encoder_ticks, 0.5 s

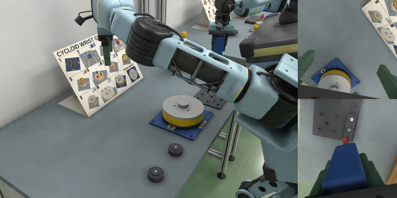R joints 138 72 -110 121 -81 91 113, 397 -354 191, 0 -1 -100, 91 41 0, 42. L joints 132 19 -101 54 -72 99 71, 618 188 302, 0 0 -100, 60 -80 0, 110. Torso joints 454. Base. Camera 12 855 688, 46 -70 -54, -84 -54 0
3616,2866,791,3425,1130,3080,3336,42,3547,2267,903,2659,1231,3172,2853,110,454,0,0,2048

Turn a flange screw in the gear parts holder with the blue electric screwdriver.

3618,2865,795,3423,1135,3083,3336,32,3547,2268,903,2660,1232,3172,2853,110,454,0,0,2048
